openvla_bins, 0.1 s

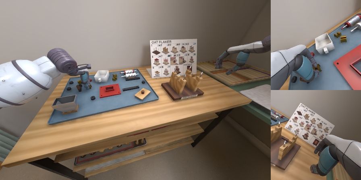R 530 -127 541, -5 72 69, -21 -68 70, 47, tips 21 25 153, 30 91 154, 6 92 154. L -335 -31 636, 0 78 63, 26 61 -75, 2, tips 22 -42 152, 25 -73 154, 9 -55 81. Camera 403, 0 -78 -62

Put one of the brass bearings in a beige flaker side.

128 128 128 128 128 128 99 128 128 128 128 128 128 128 128 128 128 127 127 128 128 128 0 128 128 128 128 128 128 128 127 127
